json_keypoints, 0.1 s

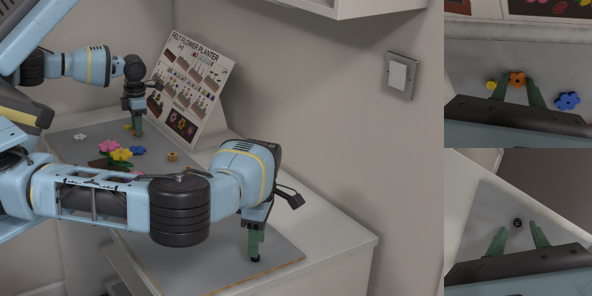R 515 -434 52, 0 0 -100, -84 -55 0, 48. L 673 284 23, 0 0 -100, -35 -94 0, 37. Base. Camera -214 -1161 784, 59 68 -44, 76 -65 1
{"right": {"points": [515.9, -434.0, 172.0, 543.7, -415.8, 51.9, 487.1, -452.8, 52.2]}, "left": {"points": [673.4, 284.1, 142.8, 663.4, 257.4, 22.9, 683.3, 310.4, 22.8]}, "base": [0.0, 0.0, 0.000]}

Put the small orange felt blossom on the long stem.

{"left": {"points": [673.4, 284.0, 145.3, 664.1, 259.5, 25.3, 682.5, 308.3, 25.3]}, "base": [0.0, 0.2, 0.000]}
